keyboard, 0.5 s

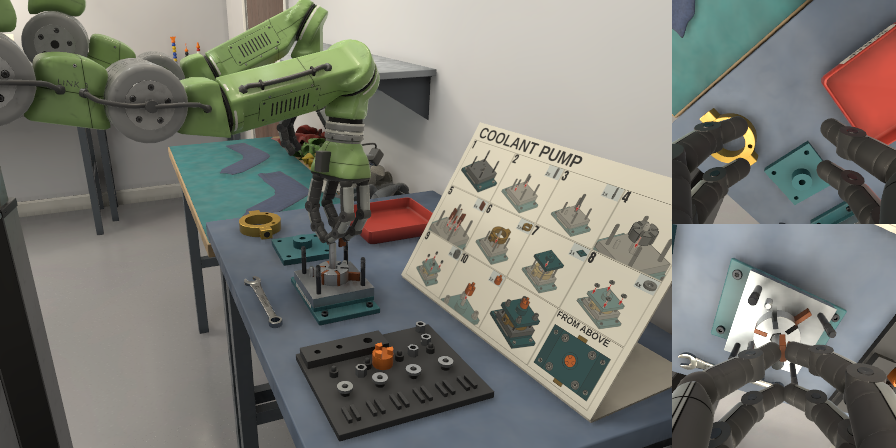R -6 364 849, -10 98 -14, 72 -3 -69, 1, tips 18 -9 146, 18 8 146, -18 6 145, -18 -6 146. L -59 312 1189, 0 100 0, 95 0 -32, 55, tips 19 35 146, 18 -36 146, -18 -35 147, -18 35 146. Base. Camera 481, 0 38 93, 100 1 0

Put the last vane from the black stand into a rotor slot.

R> a2 f26 w5 q2 x1 L> x1
